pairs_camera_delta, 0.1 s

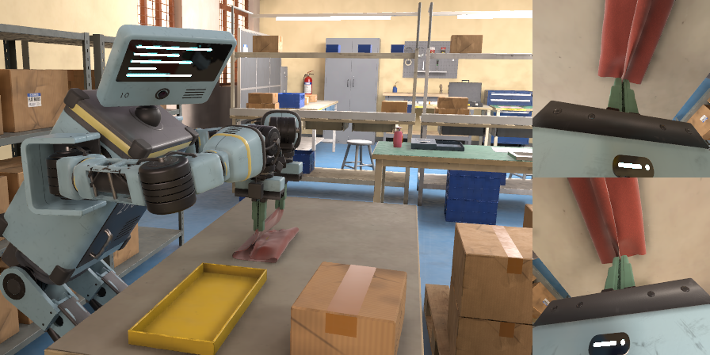R -17 116 1321, -2 98 20, 96 8 -25, 2. L 38 75 1518, -2 98 20, -96 -8 26, 2. Base. Camera 449, 1 -98 -19

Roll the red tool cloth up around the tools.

R: position x=+42 y=+12 z=-9 rotation rx=-0.4 ry=+0.1 rz=-0.5 grip=+1 | L: position x=+43 y=+14 z=-10 rotation rx=-0.1 ry=+0.1 rz=-0.5 grip=-1 | base forward=+0 left=+0 turn_left=+0.0
